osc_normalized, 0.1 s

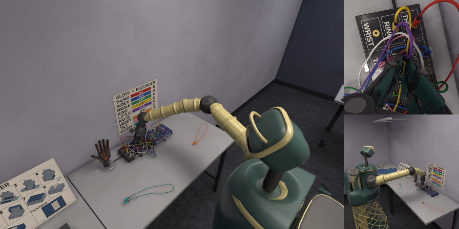R 976 -48 84, 13 26 -96, 89 -46 -1, 11. Base. Camera -9 565 1152, 58 -58 -58, -70 -72 3

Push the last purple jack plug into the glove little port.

[0.000, 0.001, -0.012, 0.000, 0.000, 0.000, 1.00, 0.000, 0.000, 0.000]
